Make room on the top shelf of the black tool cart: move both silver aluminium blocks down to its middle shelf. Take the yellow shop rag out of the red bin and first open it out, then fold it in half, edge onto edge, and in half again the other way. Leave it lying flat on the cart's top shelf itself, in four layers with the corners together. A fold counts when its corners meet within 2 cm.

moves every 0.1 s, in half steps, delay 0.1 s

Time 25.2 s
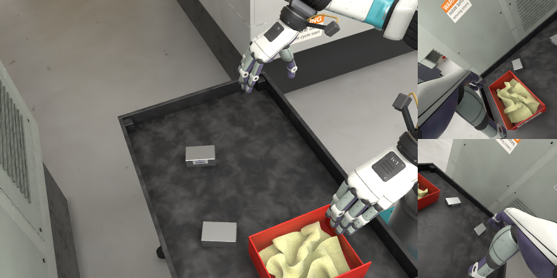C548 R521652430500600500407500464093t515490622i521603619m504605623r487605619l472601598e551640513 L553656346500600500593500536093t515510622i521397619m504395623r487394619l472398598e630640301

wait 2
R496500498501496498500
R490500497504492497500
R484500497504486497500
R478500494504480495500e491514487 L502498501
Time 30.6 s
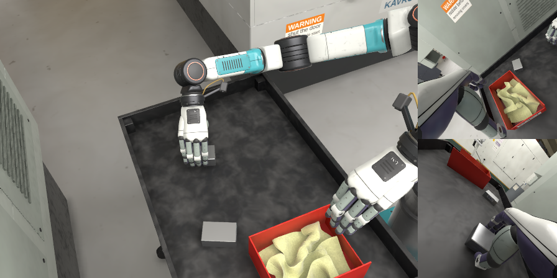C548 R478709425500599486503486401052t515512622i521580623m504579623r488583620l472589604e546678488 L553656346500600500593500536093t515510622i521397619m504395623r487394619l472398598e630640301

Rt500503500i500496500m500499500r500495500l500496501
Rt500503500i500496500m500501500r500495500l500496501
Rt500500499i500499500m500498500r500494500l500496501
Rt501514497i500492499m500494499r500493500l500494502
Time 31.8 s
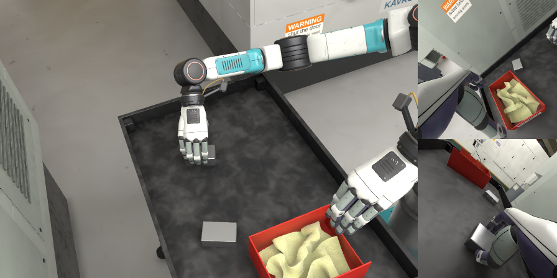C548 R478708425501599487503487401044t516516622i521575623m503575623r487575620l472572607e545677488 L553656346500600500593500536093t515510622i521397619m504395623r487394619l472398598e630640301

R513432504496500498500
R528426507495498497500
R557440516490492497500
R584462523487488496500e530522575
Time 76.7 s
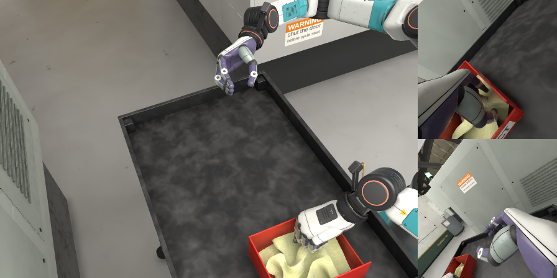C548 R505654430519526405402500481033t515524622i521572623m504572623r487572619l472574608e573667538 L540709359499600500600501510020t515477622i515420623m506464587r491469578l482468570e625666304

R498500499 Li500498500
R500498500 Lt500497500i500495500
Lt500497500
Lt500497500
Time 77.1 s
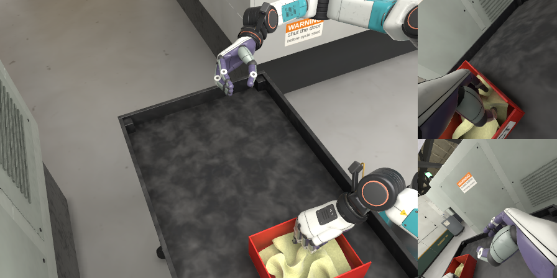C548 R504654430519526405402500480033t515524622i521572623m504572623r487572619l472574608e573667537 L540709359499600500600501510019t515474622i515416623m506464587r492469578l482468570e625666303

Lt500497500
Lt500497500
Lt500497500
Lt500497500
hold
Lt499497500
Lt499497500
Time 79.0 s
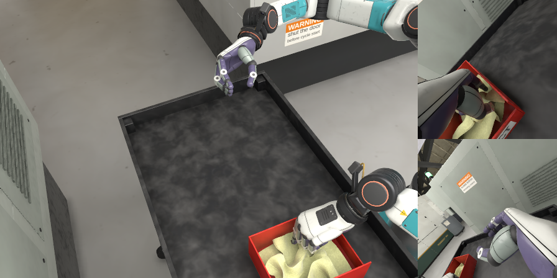C548 R504654430519526405402500480033t515524622i521572623m504572623r487572619l472574608e573667537 L540709359499600500600501510007t515461622i515415623m506464587r492469578l482468570e625666303

Lt500497500
Lt500496499
hold
Lt500496499
hold
hold
Lt499496499
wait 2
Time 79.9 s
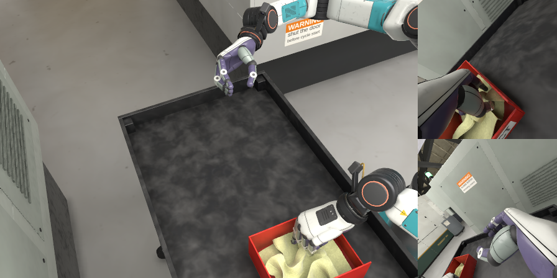C548 R504654430519526405402500480033t515524622i521572623m504572623r487572619l472574608e573667537 L540709359499600500600501510005t516459623i515415623m506463587r492469578l482468570e625666303

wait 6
Lt500499498i500502500
Lt500492496i500509501m500501498r500500498l501500499
Lt501485493i501516500m500502496r500501496l501501496
Lt501484492i501517499m500502496l502501496
Lt501485494i501514499m500502496r500501496l502501496
Lt500484495i501512498m501502496r500501496l502500496
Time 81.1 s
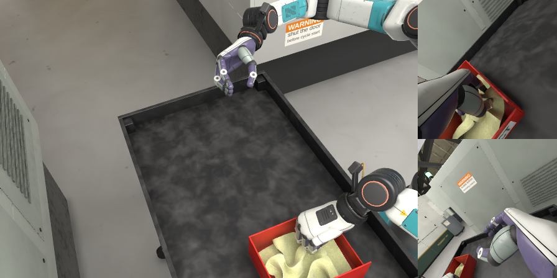C548 R504654430519526405402500480033t515524622i521572623m504572623r487572619l472574608e573667537 L540709359499600500600501510000t518451618i516431623m506463585r492470575l483469567e625666303

Lm501502496r500501496l501501496
Lt499486495i501511497m501502496r500501496l501501496
Lr500501496l501501496
Lm500502496r500501496
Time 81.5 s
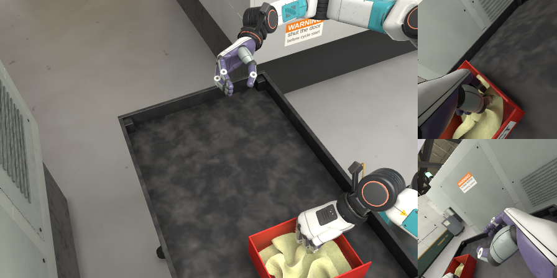C548 R504654430519526405402500480033t515524622i521572623m504572623r487572619l472574608e573667537 L540709359499600500600501510000t519447619i516432623m506463584r492471571l484470561e625666303

Lr500501496l500500498
Lm500502496r500501496l500499498
L499500502r500500496
Lm501502496l500499499
hold
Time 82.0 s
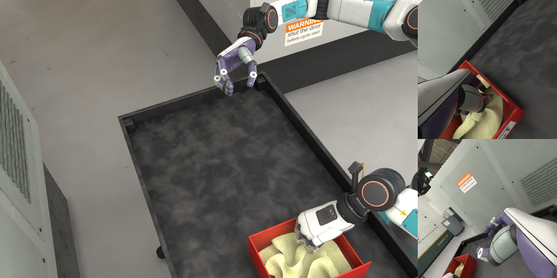C548 R505654430519526405402500481033t515524622i521572623m504572623r487572619l472574608e573667538 L540709359499600500600501510000t518446619i516431623m506463583r492472566l483469557e625666304

Lr500499497
hold
L502494501
L502474501
L500452500
L500434500
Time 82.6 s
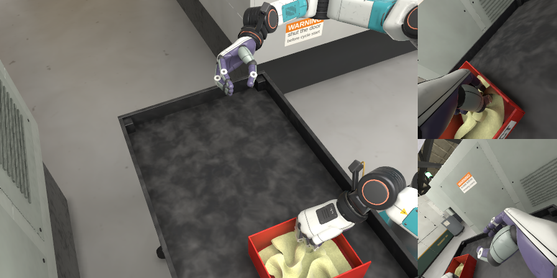C548 R505654430519526405402500481033t515524622i521572623m504572623r487572619l472574608e573667538 L540705359499600500600501510000t518446619i516431623m506463583r492471564l483469557e624664303

L500426500
L499418502e488458503
L499416506e484456506
L494416513500500504500e484460506
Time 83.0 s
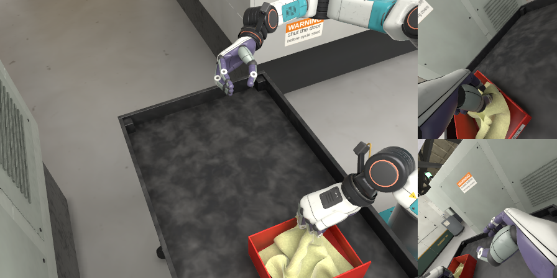C548 R505654430519526405402500481033t515524622i521572623m504572623r487572619l472574608e573667538 L539689359499600500600501510000t518446619i516431623m506463583r492471564l483469557e622656304

L490418520498502508500
L485414531498504513500
L480416541499506515500
L475418550499506520500
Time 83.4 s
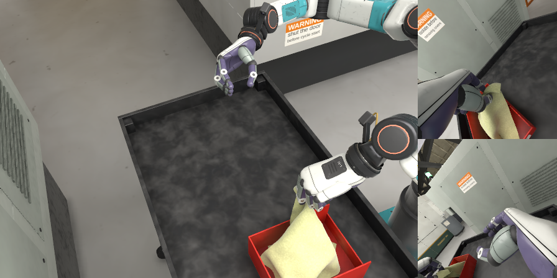C548 R505654430519526405402500481033t515524622i521572623m504572623r487572619l472574608e573667538 L536670365492600500599508508000t518446619i516431623m506463583r492471564l483469557e616648307

L472420557498504521500
L470422561498502523500e459460533
L471426564498500523500
L473432565499496520500
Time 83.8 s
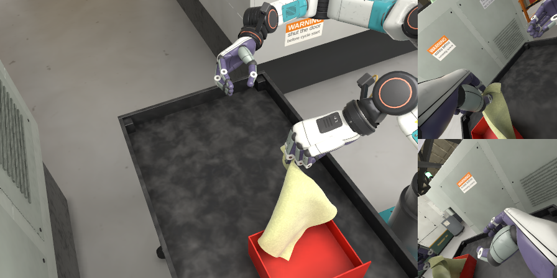C548 R505654430519526405402500481033t515524622i521572623m504572623r487572619l472574608e573667538 L529653377476597498597524505000t518446619i516431623m506463583r492471564l483469557e606640315

L474436563500492518500
L475444559499490515500
L479450557498488513500
L483460548499488511500
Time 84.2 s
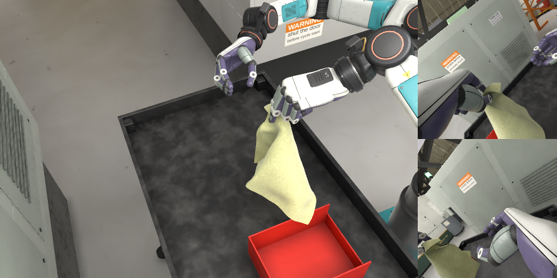C548 R504654430519526405402500480033t515524622i521572623m504572623r487572619l472574608e573667538 L523639391464593496593536511000t518446619i516431623m506463583r492471564l483469557e597632327

L486468538498490508500
R500500500 L489478528499492506500
L492486521500494504500
L497492510
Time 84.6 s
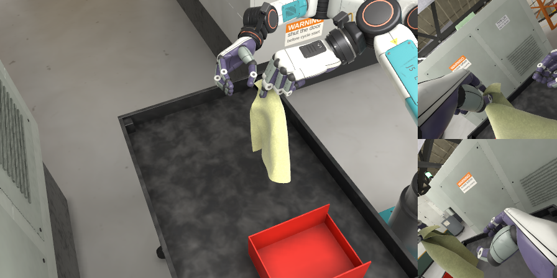C548 R505654430519526405402500481033t515524622i521572623m504572623r487572619l472574608e573667538 L520633398460591492590541517000t518446619i516431623m506463583r492471564l483469557e592628335

L501498503499500502500
hold
hold
L501498498
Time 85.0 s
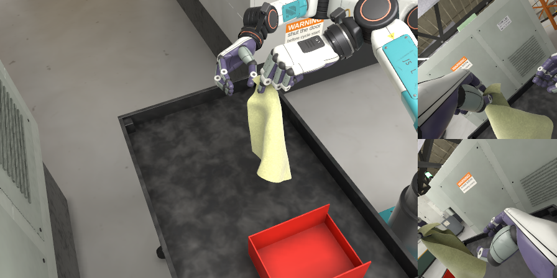C548 R505654430519526405402500481033t515524622i521572623m504572623r487572619l472574608e573667538 L519633399459591492589542517000t518446619i516431623m506463583r492471564l483469557e592627335

hold
hold
R500498500
hold
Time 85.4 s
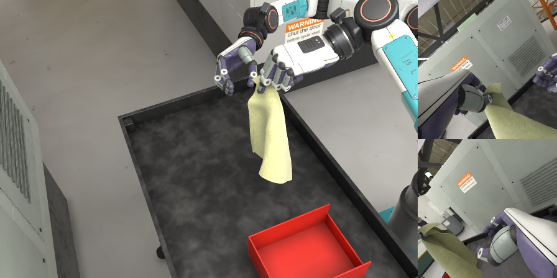C548 R505654430519526405402500481033t515524622i521572623m504572623r487572619l472574608e573667538 L519632399459591492589542517000t518446619i516431623m506463583r492471564l483469557e592627335

L503500499
hold
hold
hold
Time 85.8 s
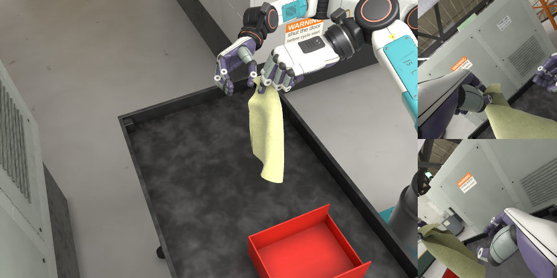C548 R505654430519526405402500480033t515524622i521572623m504572623r487572619l472574608e573667538 L519633399459591492589542517000t518446619i516431623m506463583r492471564l483469557e592628335

hold
hold
hold
hold
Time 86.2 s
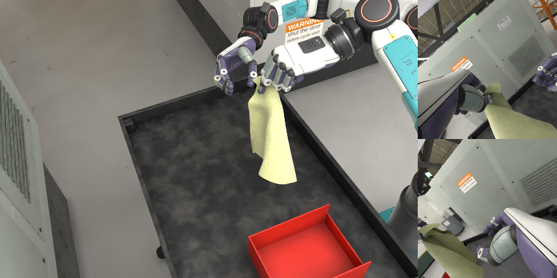C548 R505654430519526405402500480033t515524622i521572623m504572623r487572619l472574608e573667538 L519633399459591492589542517000t518446619i516431623m506463583r492471564l483469557e592628335

hold
hold
hold
hold
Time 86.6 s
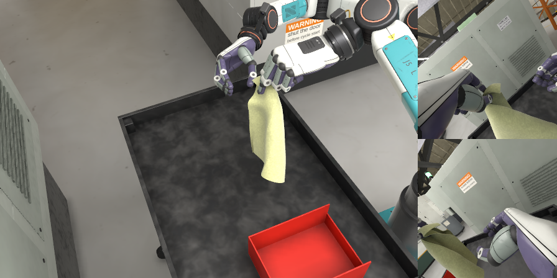C548 R504654430519526405402500481033t515524622i521572623m504572623r487572619l472574608e573667538 L519633399459591492589542517000t518446619i516431623m506463583r492471564l483469557e592628335

hold
R500500500 L500500500
R499500497 L501498498
L501498498
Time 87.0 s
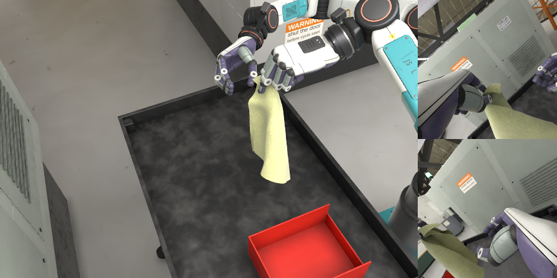C548 R505654430519526405402500481033t515524622i521572623m504572623r487572619l472574608e573667538 L519633399459591492589542517000t518446619i516431623m506463583r492471564l483469557e592628335

hold
hold
R503498504 L501498503e502494501
Le503494499
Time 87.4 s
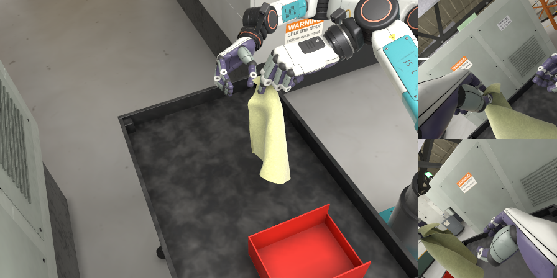C548 R504654430519526405402500480033t515524622i521572623m504572623r487572619l472574608e573667538 L519633399459591492589542517000t518446619i516431623m506463583r492471564l483469557e592627335

hold
R501500498
hold
hold
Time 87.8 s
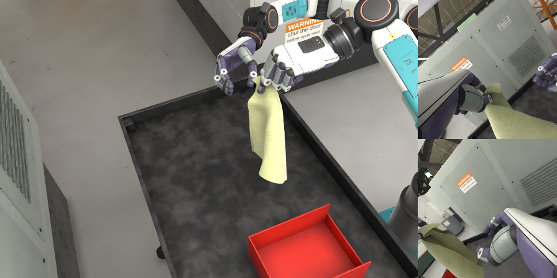C548 R505654430519526405402500481033t515524622i521572623m504572623r487572619l472574608e573667538 L519633399459591492589542517000t518446619i516431623m506463583r492471564l483469557e592627335

hold
hold
hold
hold
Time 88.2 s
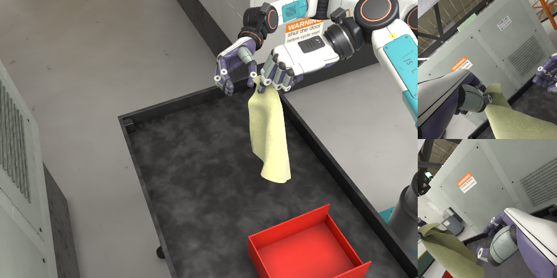C548 R505654430519526405402500481033t515524622i521572623m504572623r487572619l472574608e573667538 L519632399459591492589542517000t518446619i516431623m506463583r492471564l483469557e592627335

hold
hold
hold
hold
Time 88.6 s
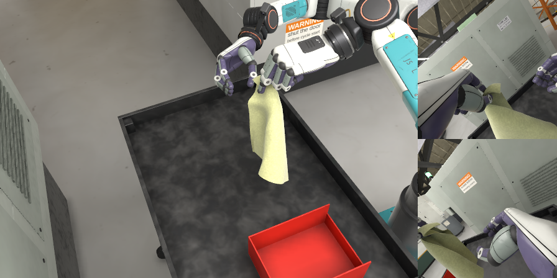C548 R505654430519526405402500481033t515524622i521572623m504572623r487572619l472574608e573667538 L519632399459591492589542517000t518446619i516431623m506463583r492471564l483469557e592627335

hold
hold
hold
hold
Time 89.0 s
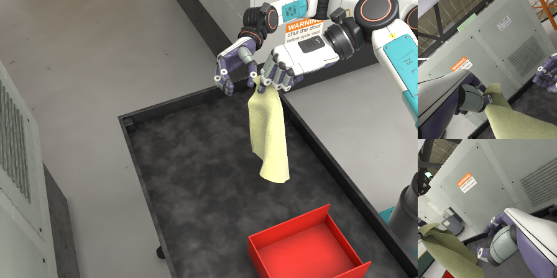C548 R505654430519526405402500481033t515524622i521572623m504572623r487572619l472574608e573667538 L519632399459591492589542517000t518446619i516431623m506463583r492471564l483469557e592627335

hold
hold
hold
hold
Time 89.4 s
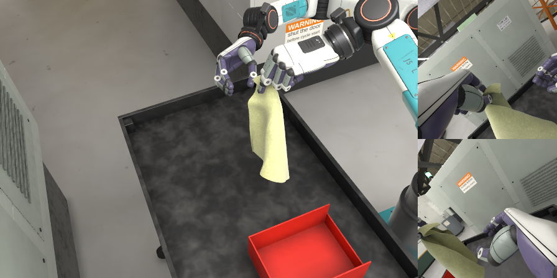C548 R505654430519526405402500481033t515524622i521572623m504572623r487572619l472574608e573667538 L519632399459591492589542517000t518446619i516431623m506463583r492471564l483469557e592627335

hold
hold
hold
hold
